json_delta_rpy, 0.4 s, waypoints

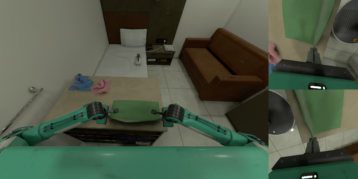R 372 -199 897, 25 -1 -97, 97 -5 25, 3. L 388 191 896, 25 -1 -97, -97 5 -25, 3. Base. Head 0 50. Camera 130 0 1507, 64 0 -77, 0 -100 0

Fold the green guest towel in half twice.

{"right": {"position": {"x": 42.0, "y": -1.9, "z": 13.1}, "rotation": {"roll": 0.4, "pitch": 14.1, "yaw": 0.1}, "grip": 0.00}, "left": {"position": {"x": 41.8, "y": -1.4, "z": 13.8}, "rotation": {"roll": 0.4, "pitch": 13.9, "yaw": 0.0}, "grip": 0.00}, "base": {"forward": 0.1, "left": 0.1, "turn_left": 0.0}}
